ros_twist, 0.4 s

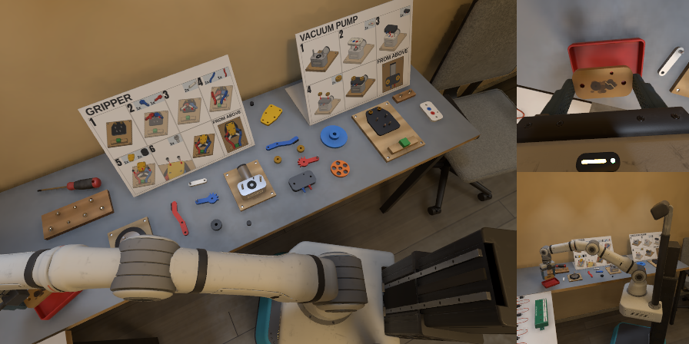R 771 108 880, 0 0 -100, -58 -82 0, 81. Base. Camera 196 114 1651, 10 -46 -88, -99 -14 -3

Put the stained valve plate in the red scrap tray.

twist: {linear: {x: 0.001, y: 0.003, z: -0.017}, angular: {x: 0.00, y: 0.00, z: 0.00}}
gripper: {position: 0.072}
cmd_vel: {linear: {x: 0.000, y: 0.000}, angular: {z: 0.000}}
